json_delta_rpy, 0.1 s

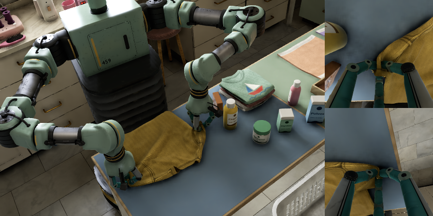R 518 -153 834, -2 5 -100, -66 -75 -3, 5, tips 0 -12 143, 9 4 142, -9 5 142. L 439 163 835, 7 -7 -99, 70 -70 10, 5, tips 0 13 142, 8 -4 141, -9 -4 141. Base. Camera 1124 -199 1704, -68 23 -70, 43 89 -12

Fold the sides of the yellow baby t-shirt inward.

{"right": {"grip": 0.00, "thumb": {"thumb_x": 0.0, "thumb_y": 5.4, "thumb_z": -1.9}, "index": {"index_x": -6.3, "index_y": -3.6, "index_z": -3.5}, "middle": {"middle_x": 5.2, "middle_y": -3.0, "middle_z": -3.2}}, "left": {"grip": 0.00, "thumb": {"thumb_x": 0.0, "thumb_y": 0.6, "thumb_z": 1.6}, "index": {"index_x": 0.7, "index_y": -0.5, "index_z": 1.3}, "middle": {"middle_x": -2.1, "middle_y": -0.8, "middle_z": 2.8}}}
